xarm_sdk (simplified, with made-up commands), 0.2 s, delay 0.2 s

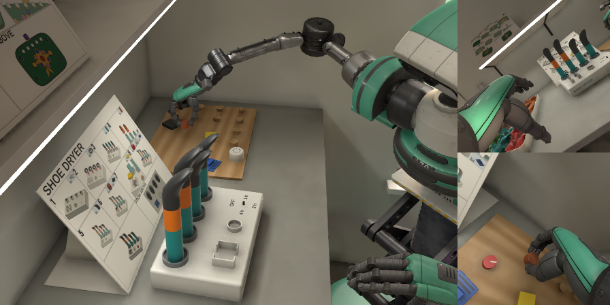R 502 -591 104, 1 -1 -100, 77 -64 2, 21, tips 15 29 124, 23 64 125, 6 65 125, -10 43 56, -22 42 51. L 553 246 201, 41 -46 -79, -52 59 -62, 96, tips 15 12 123, 21 -106 124, 4 -106 125, -13 -107 122, -28 -104 102. Base. Camera 1035 565 806, -43 -72 -54, -86 51 1
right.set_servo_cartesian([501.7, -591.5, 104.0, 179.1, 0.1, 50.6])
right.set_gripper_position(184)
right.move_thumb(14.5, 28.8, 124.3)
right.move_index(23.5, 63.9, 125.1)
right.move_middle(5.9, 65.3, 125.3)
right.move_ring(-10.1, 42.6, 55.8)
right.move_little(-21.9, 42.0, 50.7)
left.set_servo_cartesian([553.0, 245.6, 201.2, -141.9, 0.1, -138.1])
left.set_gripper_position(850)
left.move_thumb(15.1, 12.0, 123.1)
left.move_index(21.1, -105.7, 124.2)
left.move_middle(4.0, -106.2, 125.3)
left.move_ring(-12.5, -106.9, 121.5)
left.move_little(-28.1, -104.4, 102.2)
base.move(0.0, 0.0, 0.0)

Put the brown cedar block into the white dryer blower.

right.set_servo_cartesian([474.6, -505.8, 114.3, 179.2, 0.1, 55.1])
right.set_gripper_position(49)
right.move_thumb(15.3, 39.8, 121.8)
right.move_index(22.7, 59.3, 124.0)
right.move_middle(5.7, 57.8, 122.7)
right.move_ring(-10.5, 42.2, 56.2)
right.move_little(-21.1, 41.3, 50.6)
left.set_servo_cartesian([553.0, 245.4, 201.4, -141.9, 0.1, -138.0])
base.move(0.0, -0.1, 0.0)
